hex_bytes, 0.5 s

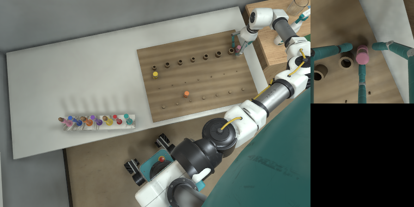R 469 1182 635, 0 100 0, 73 0 -69, 45, tips 0 -29 200, 25 14 199, -25 14 200. Base. Camera 1212, 0 97 26, 100 0 0

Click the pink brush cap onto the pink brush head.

8037FD823800800800BEE800800800800800800800800800800800800
